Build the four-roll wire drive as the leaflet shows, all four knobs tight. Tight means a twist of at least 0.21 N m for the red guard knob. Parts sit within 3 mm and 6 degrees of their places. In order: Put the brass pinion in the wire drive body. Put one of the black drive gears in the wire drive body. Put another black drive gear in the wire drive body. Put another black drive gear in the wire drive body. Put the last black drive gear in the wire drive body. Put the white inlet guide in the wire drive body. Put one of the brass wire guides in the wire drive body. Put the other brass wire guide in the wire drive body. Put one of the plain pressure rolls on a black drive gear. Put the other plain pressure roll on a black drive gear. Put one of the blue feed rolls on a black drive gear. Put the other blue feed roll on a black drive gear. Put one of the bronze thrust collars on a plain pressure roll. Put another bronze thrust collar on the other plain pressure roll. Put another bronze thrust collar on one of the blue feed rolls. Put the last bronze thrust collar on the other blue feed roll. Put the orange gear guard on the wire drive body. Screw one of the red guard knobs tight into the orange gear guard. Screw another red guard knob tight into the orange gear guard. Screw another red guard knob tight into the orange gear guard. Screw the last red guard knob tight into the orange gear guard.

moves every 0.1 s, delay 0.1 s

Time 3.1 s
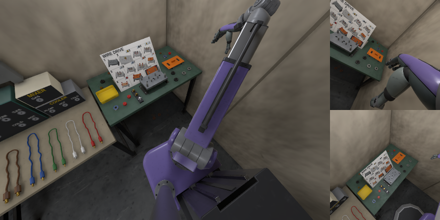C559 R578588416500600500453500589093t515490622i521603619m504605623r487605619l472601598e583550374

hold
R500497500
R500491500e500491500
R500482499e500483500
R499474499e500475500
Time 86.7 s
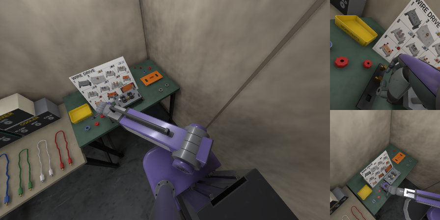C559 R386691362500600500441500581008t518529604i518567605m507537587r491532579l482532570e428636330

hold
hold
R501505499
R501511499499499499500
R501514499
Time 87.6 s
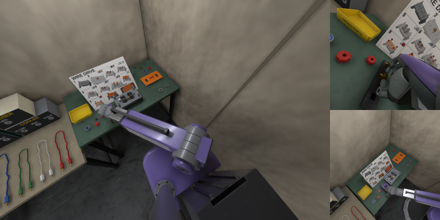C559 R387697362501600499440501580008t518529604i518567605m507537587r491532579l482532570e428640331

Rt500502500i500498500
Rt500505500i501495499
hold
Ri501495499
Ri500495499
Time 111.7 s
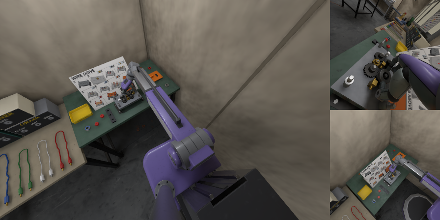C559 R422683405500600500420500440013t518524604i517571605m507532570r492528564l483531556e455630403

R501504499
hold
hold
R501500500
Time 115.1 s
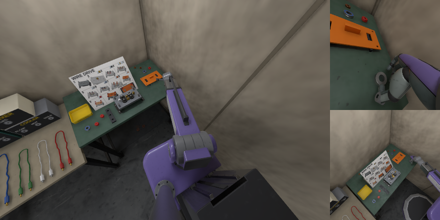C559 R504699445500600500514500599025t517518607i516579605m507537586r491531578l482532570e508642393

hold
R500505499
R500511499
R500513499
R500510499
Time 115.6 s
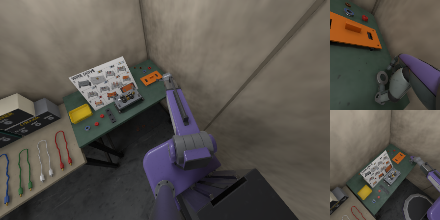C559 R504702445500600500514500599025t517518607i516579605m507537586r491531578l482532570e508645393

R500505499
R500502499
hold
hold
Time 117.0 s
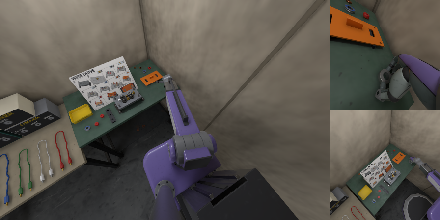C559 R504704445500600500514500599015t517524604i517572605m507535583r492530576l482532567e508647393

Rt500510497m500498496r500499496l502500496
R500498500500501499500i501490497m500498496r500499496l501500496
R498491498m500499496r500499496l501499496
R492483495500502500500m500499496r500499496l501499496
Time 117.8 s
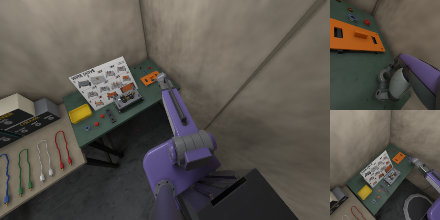C559 R491694438501600500525500597013t517524604i517571605m507532573r492528567l483530558e494639387

R441478469500515500500m500500497r500500497l500501499
R441479469500514500500
R441479468499514500500
R440479468499514500500
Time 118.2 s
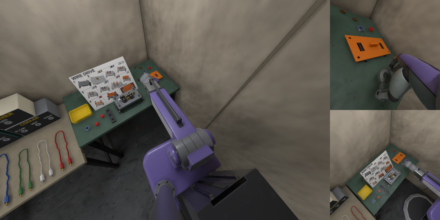C559 R468686426501600500544499590013t517524604i517571605m507532571r492528565l483531557e471632377

R441478469499514500500m500501499r500501498
R440479468499514501500
R440481468499514501500
R439485467499515500500
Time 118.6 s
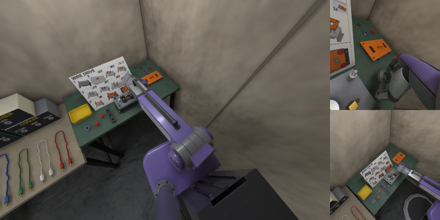C559 R442678412501600500562499579013t517524604i517571605m507532570r492529564l483531557e448626370

R438490468499515500500
R439494468499515500500
R444498470499513501500
R451500473499511501500
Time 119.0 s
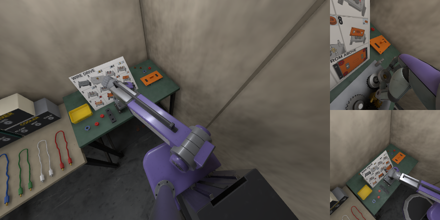C559 R422676401501600500575499567013t517524604i517571605m507532570r492529564l483531557e423624364

R463503480499509500500
R475505487499506500500
R487504493
R496501497
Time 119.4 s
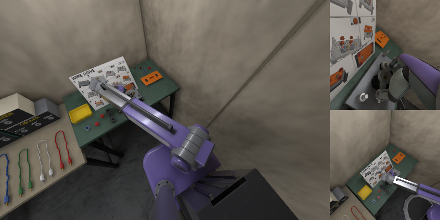C559 R410678395501600500580499560013t517524604i517571605m507532570r492529564l483531557e410625361

hold
hold
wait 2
R502499500
hold
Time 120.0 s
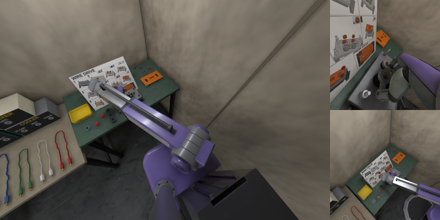C559 R410678395501600499580500560013t517524604i517571605m507532570r492529564l483531557e410625361

hold
R501498500
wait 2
R502500499
R502501498501501501500
R502503498
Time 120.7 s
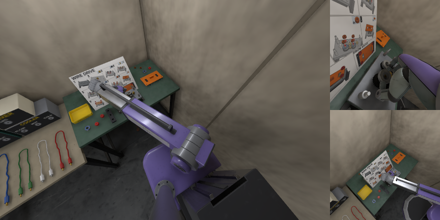C559 R410678395500600500581500559013t517524604i517571605m507532570r492529564l483531557e411625361

R502504498
R502504499
R502504500
R501504500
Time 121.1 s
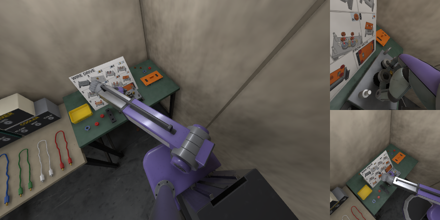C559 R410680394500600500581500559013t517524604i517571605m507532570r492529564l483531557e411627361

R501505500
R501505500
R501504500
R501504500
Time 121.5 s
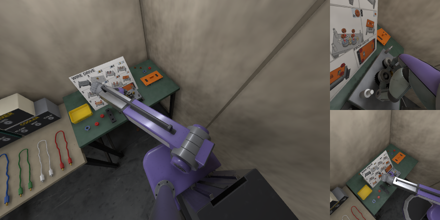C559 R410682395500600500581500559013t517524604i517571605m507532570r492529564l483531557e411629361

R501504500
R501504500
hold
hold
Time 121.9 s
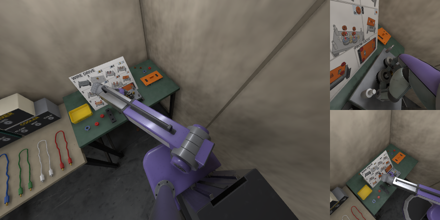C559 R410684395500600500581500559013t517524604i517572605m507532570r492529564l483531557e411631361

hold
Rt500505499i501495499
R502499499t500500501i500499500r500500499
Rt500499500i500501500r500500499
Rr499500500
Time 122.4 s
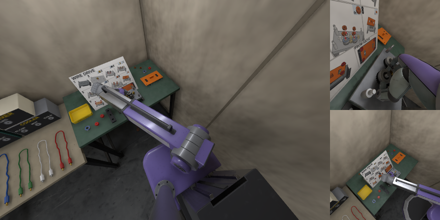C559 R410684394500600500581500559015t517523605i517573606m507532570r492529564l483531557e411630361

R501498500t500499500i500501500r499500500
R501496500t500499500r500500499
R500487499t499495502i499505499m500500501r501500500
R497479496500499501500t498495502i499506499m500501508r500500503l499501504
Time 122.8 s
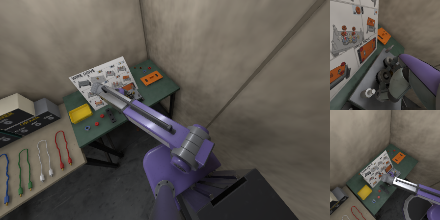C559 R410683394500600500581500559017t517522605i517574606m507532570r492529565l483531557e411629361

R484479483500495501500t499496502i500504500m500501511r499502509l500500506
R471486469500492500500i500501500m500502511l500501510
R460498458500490500500m499503508r499501506l500500506
R456506455500489500500m499503506r500501503
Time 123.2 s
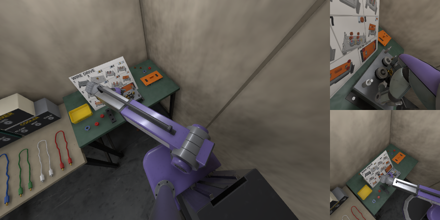C559 R402677387500600500576500565024t516517607i516579605m507534582r492530573l482531565e404625351

R455513453500488500500r500501503l500501502
R454515452500488500500r500501503l500501502
R455516453499489501500m500500501l500501504
R455515454499489501500
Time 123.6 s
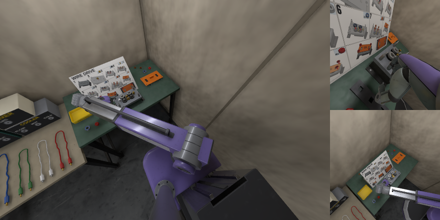C559 R384682368500600501565499576026t516517607i516579605m506536586r491531577l482532568e391630333

R455515454499489501500
R455516454500488501500
R455516453500488501500l500500501
R456515454500489501500
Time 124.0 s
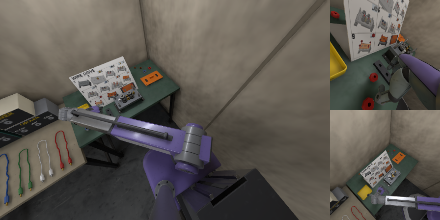C559 R364689348500600501551499586026t516517607i516579605m506536587r491532578l482532570e378635316

R460514458499490500500
R466515465499491500500
R477516476499493501500
R487515487
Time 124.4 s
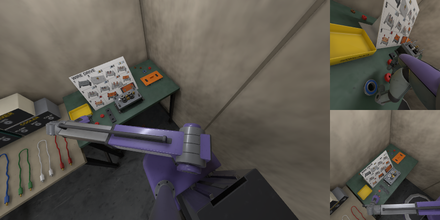C559 R351695335501600501541499591026t516517607i516579605m506536587r491532578l482532570e367641303

R496509495
hold
R501500500
hold
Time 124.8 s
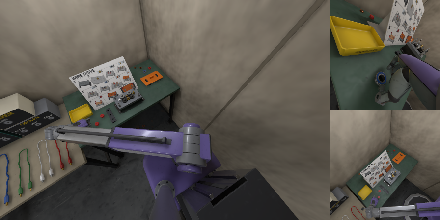C559 R349698332499600500540500592026t516517607i516579605m506536587r491532578l482532570e367643302

hold
R501505501
R501511501500500499500
R501514501
R500511500
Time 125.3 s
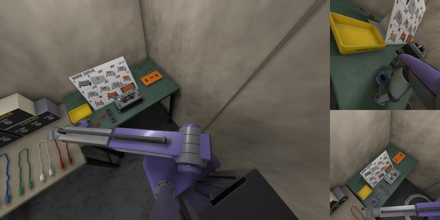C559 R349703333501600500540500592026t516517607i516579605m506536587r491532578l482532570e366647302

R501506500
hold
hold
Rt500503498i500497500
Rt500505498i500495500
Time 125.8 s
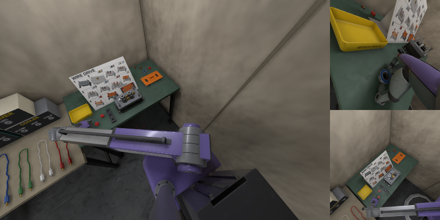C559 R349704333500600500540500592024t516518606i516578605m506536587r491532578l482532570e366648303

hold
Rt501504499i501495500
Rt501505499i501495500
Rt501503499i501495500
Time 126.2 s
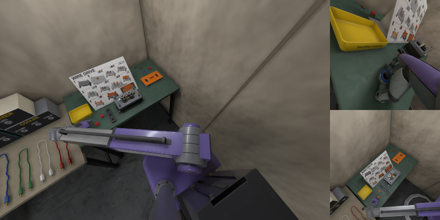C559 R349704333500600500540500592017t517523605i517573605m506536586r491532578l482532570e366648302

Rt500502499i500497499m500500499r500500499
Rt500506498i501493497m500499496r500499496l501499497
Rt500510497i501490495m501498496l502499496
Ri501491496m501498496r500499496
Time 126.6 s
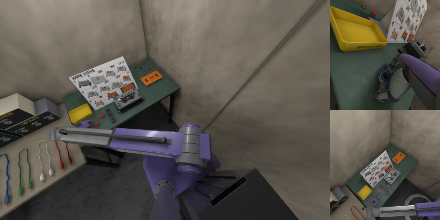C559 R349704333500600500540500592016t517523604i517572605m506535584r491531577l482532568e366648302

Rt501511497i502490497m500498496r500499496l502499496
R501497500m500499496r500499496l501499496
R501489501m500499496r500499496l501499496
R505480503500499501500t500511496i501490496m500499496r500499496l501499496
